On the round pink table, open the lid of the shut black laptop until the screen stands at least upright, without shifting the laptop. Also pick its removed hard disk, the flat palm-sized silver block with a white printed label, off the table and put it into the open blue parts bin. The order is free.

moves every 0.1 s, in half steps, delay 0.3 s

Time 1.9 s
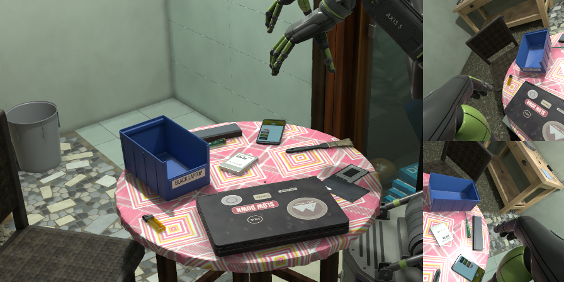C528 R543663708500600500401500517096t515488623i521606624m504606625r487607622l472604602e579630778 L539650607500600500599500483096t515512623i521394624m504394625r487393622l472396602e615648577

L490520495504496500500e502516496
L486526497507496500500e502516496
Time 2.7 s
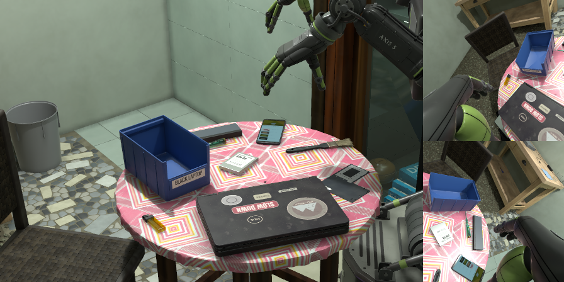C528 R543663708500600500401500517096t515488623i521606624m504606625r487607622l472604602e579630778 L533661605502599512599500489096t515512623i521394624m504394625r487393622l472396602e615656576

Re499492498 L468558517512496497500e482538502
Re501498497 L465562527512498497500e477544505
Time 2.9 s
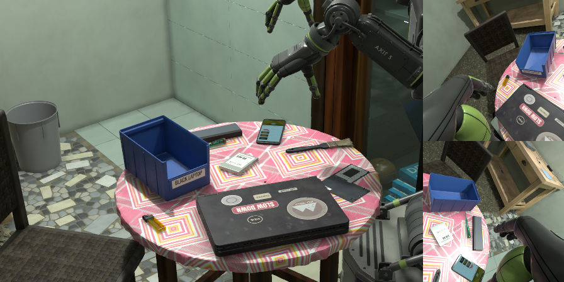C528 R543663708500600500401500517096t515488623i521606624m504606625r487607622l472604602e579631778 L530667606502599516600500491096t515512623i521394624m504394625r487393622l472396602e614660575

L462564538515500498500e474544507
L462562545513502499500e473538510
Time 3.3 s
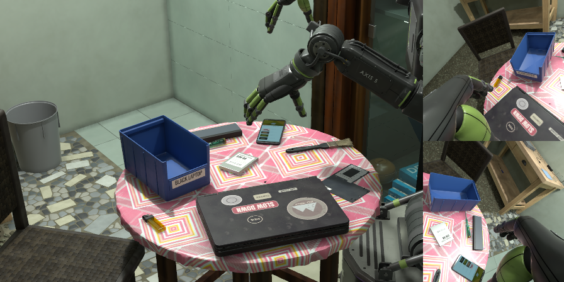C528 R543663708500600500401500517096t515488623i521606624m504606625r487607622l472604602e579630778 L522681612504596526600498492096t515512623i521394624m504394625r487393622l472396602e609668577

L463562573509506499500e461528517
L466558581507508500500e461522520
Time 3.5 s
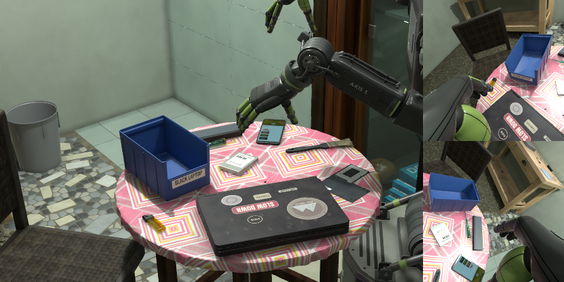C528 R543663708500600500401500517096t515488623i521606624m504606625r487607622l472604602e579630778 L518688617505595531600497491096t515512623i521394624m504394625r487393622l472396602e606672578

L469554586506510499500e457518522
L473552592504510500500e457514525
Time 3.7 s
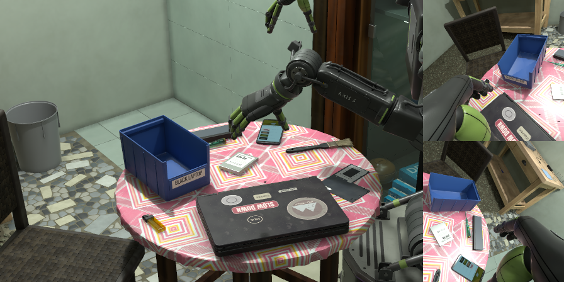C528 R543663708500600500401500517096t515488623i521606624m504606625r487607622l472604602e580630778 L514695625507594534599497489096t515512623i521394624m504394625r487393622l472396602e601675580

L478550597503512501500e455510526
L483544598501514502500e454504529
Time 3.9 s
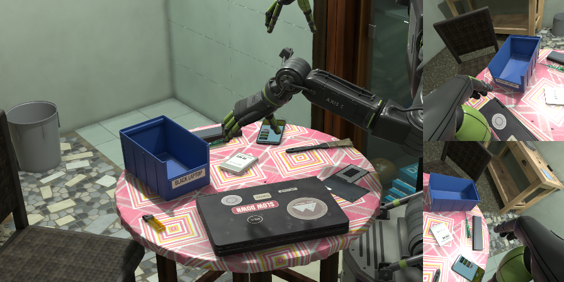C528 R543663708500600500401500517096t515488623i521606624m504606625r487607622l472604602e579630778 L510701634509593536599496485096t515512623i521394624m504394625r487393622l472396602e596677582

L487542596498514504500e454500531
L490536594496514505500e454492531
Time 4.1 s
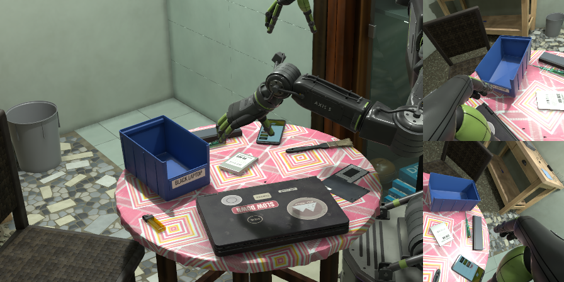C528 R543663708500600500401500517096t515488623i521606624m504606625r487607622l472604602e579630778 L507707644511593536598496481096t515512623i521394624m504394625r487393622l472396602e591679586

L494534591496516505500e455488533
L498532587494516506500e456484532
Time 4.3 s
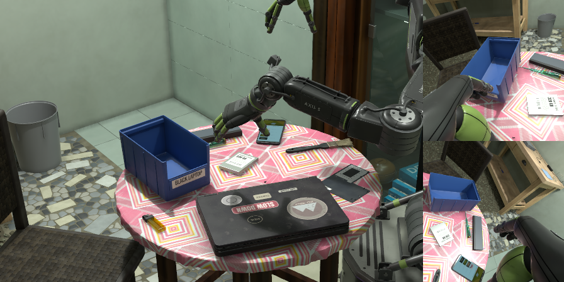C528 R543663708500600500401500517096t515488623i521606624m504606625r487607622l472604602e579630778 L506712655512593535597497475096t515512623i521394624m504394625r487393622l472396602e586679589

L501528577493516507500e459478533
L506528570490516506500e462478533
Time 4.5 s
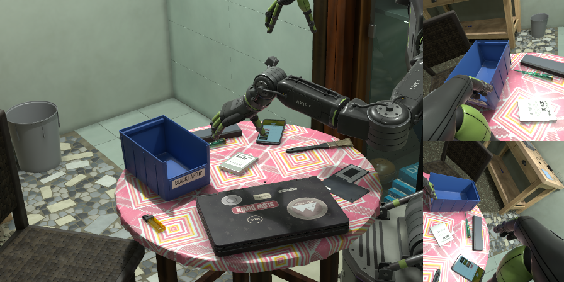C528 R543663708500600500401500517096t515488623i521606624m504606625r487607622l472604602e579630778 L505716664513594533595498469096t515512623i521394624m504394625r487393622l472396602e581678593

L505524561490514506500e463472535
L505526553488514507500e466470533
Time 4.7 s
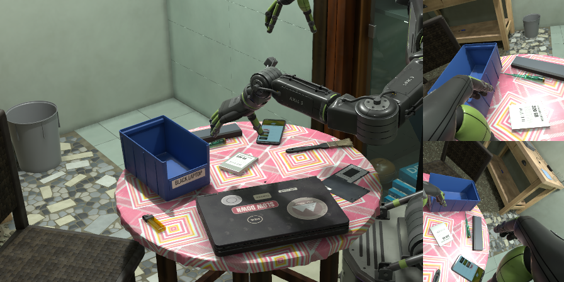C528 R543663708500600500401500517096t515488623i521606624m504606625r487607622l472604602e579630778 L505720673513595529593499464096t515512623i521394624m504394625r487393622l472396602e576675596

L504520545489514509500e471468530
L505518535489514509500e477468527
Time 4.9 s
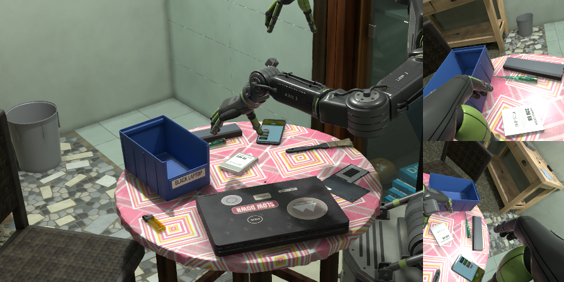C528 R543663708500600500401500517096t515488623i521606624m504606625r487607622l472604602e579630778 L505723679512596525591499458096t515512623i521394624m504394625r487393622l472396602e572672600

L504516526486512509500e478466525
Re501502497 L503516519486510509500e481468526
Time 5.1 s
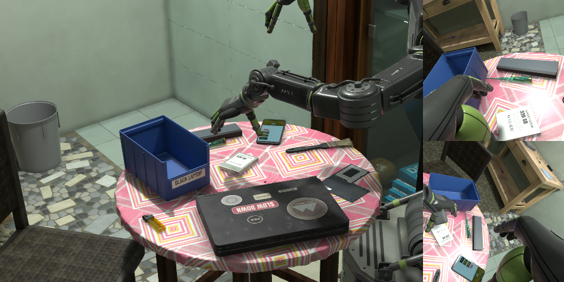C528 R543663708500600500401500517096t515488623i521606624m504606625r487607622l472604602e579630778 L505725684510597520589500454096t515512623i521394624m504394625r487393622l472396602e569669603

L501512513488508507500e484470524
L501510509490508506500e486470523
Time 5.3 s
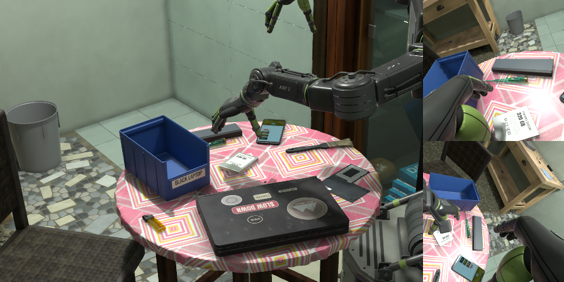C528 R543663708500600500401500517096t515488623i521606624m504606625r487607622l472604602e579630778 L505728686508599515586501449096t515512623i521394624m504394625r487393622l472396602e566665606

L500508504490508506500e490472518
L498506501490506506500e492476517
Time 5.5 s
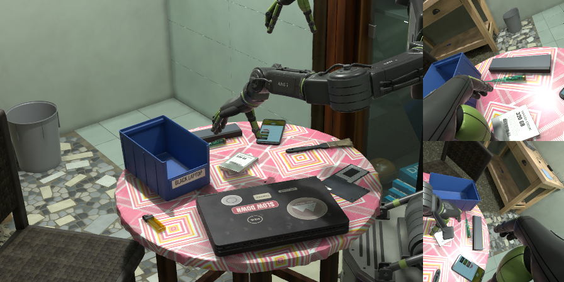C528 R543663708500600500401500517096t515488623i521606624m504606625r487607622l472604602e580630778 L505729688506599510585501447096t515512623i521394624m504394625r487393622l472396602e565662609

L497504499492504505500e494480513
L499502498493504504500e494484513
